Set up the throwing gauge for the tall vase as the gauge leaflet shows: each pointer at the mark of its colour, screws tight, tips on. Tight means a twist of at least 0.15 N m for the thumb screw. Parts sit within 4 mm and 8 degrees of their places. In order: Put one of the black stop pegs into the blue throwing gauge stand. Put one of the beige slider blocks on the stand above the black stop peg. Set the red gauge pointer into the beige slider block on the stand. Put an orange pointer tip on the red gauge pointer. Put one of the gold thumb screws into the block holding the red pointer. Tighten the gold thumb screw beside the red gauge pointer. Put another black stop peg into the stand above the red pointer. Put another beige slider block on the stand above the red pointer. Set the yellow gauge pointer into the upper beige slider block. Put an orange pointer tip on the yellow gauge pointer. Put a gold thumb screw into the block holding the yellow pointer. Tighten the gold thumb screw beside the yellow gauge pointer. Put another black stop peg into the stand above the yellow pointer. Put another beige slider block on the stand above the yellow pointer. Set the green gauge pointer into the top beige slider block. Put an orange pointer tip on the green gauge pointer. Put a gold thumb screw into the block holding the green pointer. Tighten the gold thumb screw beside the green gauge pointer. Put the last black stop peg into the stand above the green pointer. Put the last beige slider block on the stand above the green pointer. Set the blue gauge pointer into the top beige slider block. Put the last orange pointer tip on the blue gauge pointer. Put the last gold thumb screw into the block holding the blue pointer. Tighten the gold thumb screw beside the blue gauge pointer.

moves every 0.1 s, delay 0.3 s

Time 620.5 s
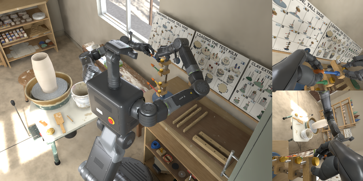C543 R546729581509589544402501518027t515526624i524569626m506567625r490541557l478541552e587718493 L529736609552530420416500446008t515465625i524443626m506441625r490457556l478459551e413744606

R500498497500493499500t500504500i500499500m500495500l500500501 L500498497
Rt500503499i499497499m500499499e498495502
R501499498500503500500t501508498i499495499m500498499r500501498l500500498
R500499498500508500500t501511497i499494498m500497498r500500497l501500497
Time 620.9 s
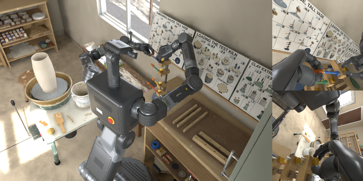C543 R546728581485589543405500467020t515529625i524565626m506563625r490540566l479539560e580718503 L528736610552530420416500446008t515465625i524443626m506441625r490457556l478459551e413744606

R499499498500521500500t501508498i499495499 Lt501488496
R498499498500534500500r500500497l501500497
R498499497500541500500t501508498r500500497e520496470
R497499498500543500500t501509497i499494498l500500498
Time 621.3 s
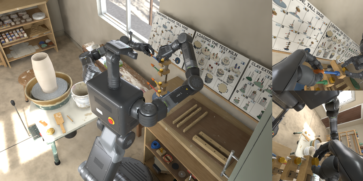C543 R546729581489589544403500475019t515530624i524564626m506563625r490540564l479539557e581718502 L528736609551530420416500446008t515465625i524443626m506441625r490457556l478459551e413744606

R497499499501544500500t501510497i499493498m500496498r500500497l500500498
R497499499501544500500l500500498
R498498499501543500500r499500497l500501498 L500499498501500500500
R498499500501543500500r499501498l500501498
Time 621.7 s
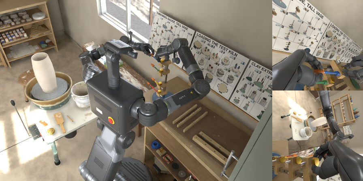C543 R546729581514589542405501531019t515530624i524565626m506563625r491540561l479539555e588716492 L529736609552530420416500446008t515465625i524444626m506441625r490457556l478459551e413743606

R498499500501543500500
R498498501501543500500
R499499501500543500500r500501499l500501499e477472522
R500498501500541499500
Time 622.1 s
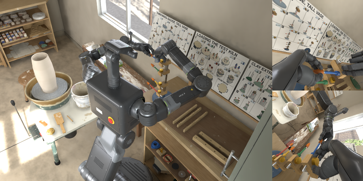C543 R546729581536589527439500579018t515530624i524564626m506563625r490540558l479540552e588708488 L528736609552531420416500446008t515465625i524444626m506441625r490457556l478459551e413743606

R500498500500529499500
R500498499501516499500r500502499l500501500
R501499498
R501499497500502500500
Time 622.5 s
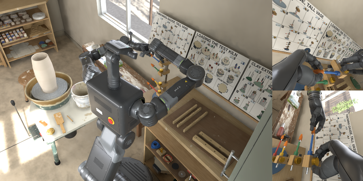C543 R546728581545589503493500600018t515530624i524564626m506563625r490541557l478541551e580697496 L528736609552531420416500446008t515465625i524444626m506441625r490457556l478459551e414744606

L500498498
hold
hold
hold
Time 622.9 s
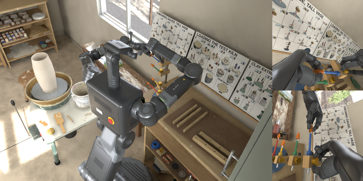C543 R546729581545589499502500600018t515530624i524564626m506563625r490543556l478542551e577695499 L529736609552531420416500446008t515465625i524444626m506441625r490457556l478459551e414744606

R500499498500497500500t501508498i499495499m500497499
R500499498500491500500t500503500i500498500m500499500
R501499496500475500500t500499500i500501500m500501500
R502499495500460500500t499499500i500501500m500501500
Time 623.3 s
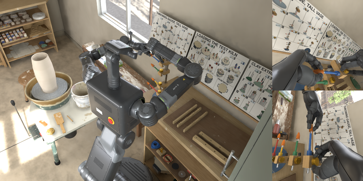C543 R546729581545589499502500600018t515530624i524564626m506563625r490543556l478542551e577695499 L528736609552531420416500446008t515465625i524444626m506441625r490457556l478459551e414744606

R503500494500451500500t499498500i500502500m500502500
R502499495500449500500t500498500i500502500m500503500
R502499496500450501500t500497500i500502500m500503500 Lt503487496
R502499497500450501500i500502499
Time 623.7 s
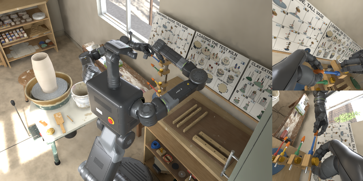C543 R546729581544589513471501596022t515529624i524566626m506564625r490543556l478542551e583700493 L528736609552531420416500446008t515465625i524444626m506441625r490457556l478459551e414744606

R503499498500450501500
R504499498500450501500
R504499499500449501500r500500503l500500502e483509530
R503499499500451500500t500503500i500498500m500498500r500497510l501497509e477500534
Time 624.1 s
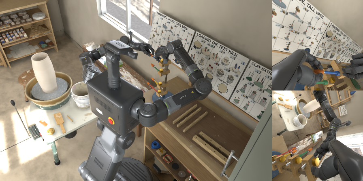C543 R546729581521589540411501545028t515526624i524570626m507568625r490543556l478542551e589713488 L528736609552531420416500446008t515465625i524444626m506441625r490457556l478459551e413744606

R501499499500464500500t500505500i500495500m500495500l501497508
R499500498500481500500t500505500
R500499497500493499500t500504500i500495500m500495500
Rt500499500i500495500m500501500
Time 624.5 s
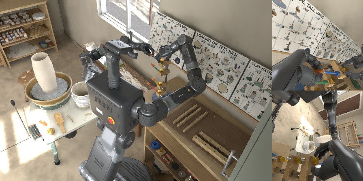C543 R547729581490589544402500478026t515527624i524569625m507567625r490541563l479540557e583717499 L529736609552531420416500446008t515465625i524444626m506441625r490457556l478459551e413744606

R500499498500502500500t500502500i499499500m500499500
R500499498500506500500t501507498i499498499m500497499r500500499l500500499
R499499498500520500500t501511497m500495498r500500497l501500497
R498499498500534500500t501509497i500497499e519499474
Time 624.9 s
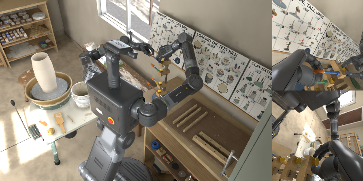C543 R546729581486589543405500468021t515528625i524565626m507564626r490540566l479539559e580717503 L528736609552531420416500446008t515465625i524444626m506441625r490457556l478459551e413744606

R497499497500541500500t501509498i499495499m499495498r500500497l501500497
R497498497500543500500t501510498i499494499r500500497
R497499498501543500500t501511497m500494498l500500498
R497499499501542500500t502512497i499494498r500500497l500500498
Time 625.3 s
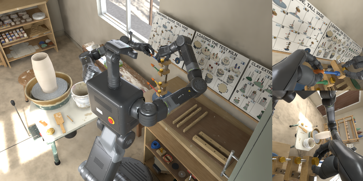C543 R546729581501589545400501501019t515531624i524565625m507563625r490540563l479539557e585718497 L529736609552531420416500446008t515465625i524444626m506441625r490457556l478459551e413744606

R498499499501542500500m500494498l500501498
R498499500501543500500r500501497l500501498
R498498500501543500500t502511497l500501498e488469508
R498498501501543500500
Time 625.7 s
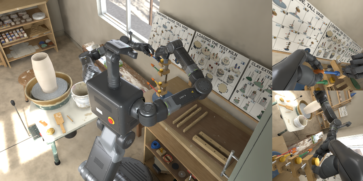C543 R546729581526589537418501557018t514531624i524565625m507563625r490540560l479539554e589712488 L528736609552531420416500446008t515465625i524444626m506441625r490457556l478459551e413744606

R499499501500543500500r500501499l500501499
R499499501500542500500
R500498500501531499500t501510497m500495498r499501499l500501499
R500498499501517499500t501506498i500496499m500497499
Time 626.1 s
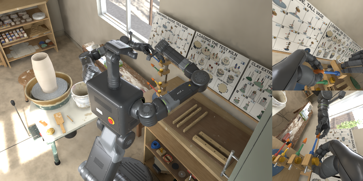C543 R546729581543589515465500594018t515531624i524565625m506563625r490541557l479540552e585700491 L528736609552531420416500446008t515465625i524444626m506441625r490457556l478459551e413744606

R501499498500504500500t500503500i500499500m500499500r500501500
R501499497500495500500t500501500i500501500m500501500r501500501l500499501e502499496
R501499496500477500500t500499500i500502500e515508484
R501499495500460500500i500502500m500502500r500499500e525520475 L500499498
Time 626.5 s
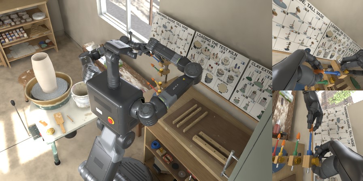C543 R546729581546589500501500600019t515530624i524565625m506563625r490542556l478542551e577694498 L528736610552531420416500446008t515465625i524444626m506441625r490457556l478459551e414744606

R502499495500451500500t500498500i500502500m500502500e527528474
R502499495500449501500t500496500i500503500m500504500
R502499496500449501500t500497500
R502499497501450501500
